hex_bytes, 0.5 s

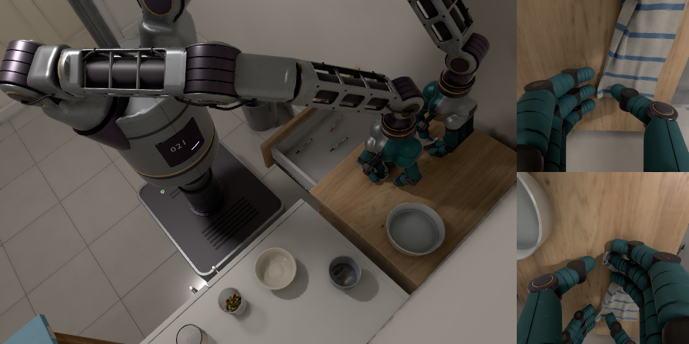R 256 1042 551, 6 100 -4, -65 7 75, 30, tips 0 -30 232, 37 28 235, 0 28 234, -37 28 234. L 412 1043 674, 2 100 -2, -66 3 75, 30, tips 0 30 232, 37 -28 235, 0 -28 235, -37 -28 234. Camera 1220, -13 86 49, 99 15 0

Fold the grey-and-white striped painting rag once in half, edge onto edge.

8017B9806800800800E7480083E8018007CD8048007CA8088007C48068027B780B800800800E6A8007D47FC80083E7FE80083A7FE800835804
